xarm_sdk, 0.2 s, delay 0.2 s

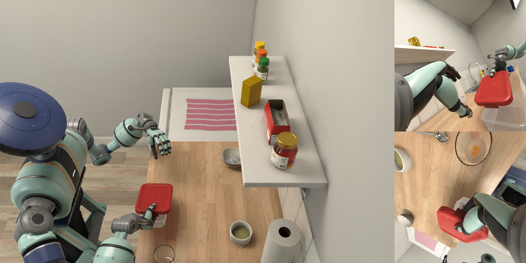R 403 -26 152, 28 95 -14, 7 -16 -98, 0, tips 16 38 124, 22 51 125, 4 52 124, -13 50 122. L 406 229 187, 26 -74 -62, -44 48 -76, 84, tips 15 2 124, 21 -96 125, 4 -96 125, -12 -97 122. Camera 578 -843 1308, 0 74 -68, 100 0 0
right.set_servo_cartesian([402.6, -26.2, 151.7, -98.0, -6.3, -15.7])
right.set_gripper_position(0)
right.move_thumb(16.0, 37.7, 123.8)
right.move_index(22.0, 51.4, 125.4)
right.move_middle(4.4, 51.6, 123.6)
right.move_ring(-12.6, 50.2, 121.7)
left.set_servo_cartesian([405.5, 229.2, 186.5, -129.4, -11.7, -151.1])
left.set_gripper_position(740)
left.move_thumb(14.9, 2.2, 124.4)
left.move_index(20.8, -96.3, 125.5)
left.move_middle(3.9, -96.5, 124.9)
left.move_ring(-12.1, -96.9, 121.6)

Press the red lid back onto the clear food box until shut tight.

right.set_servo_cartesian([384.2, 11.8, 133.6, -98.0, -6.2, -15.7])
right.move_thumb(17.0, 52.5, 118.2)
right.move_index(20.8, 43.9, 122.4)
right.move_middle(4.6, 48.5, 122.0)
right.move_ring(-12.1, 46.9, 120.8)
left.set_servo_cartesian([376.8, 220.5, 117.2, -134.8, -0.3, -159.2])
left.set_gripper_position(745)
left.move_index(20.6, -96.9, 125.5)
left.move_ring(-12.2, -96.7, 121.6)
